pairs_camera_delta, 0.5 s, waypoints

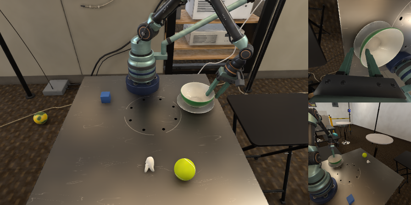R 264 -36 846, -30 63 71, -95 -22 -20, 36. Camera 570, 0 -77 -64

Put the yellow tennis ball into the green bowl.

position x=+1 y=+0 z=+0 rotation rx=-0.6 ry=+0.2 rz=-0.3
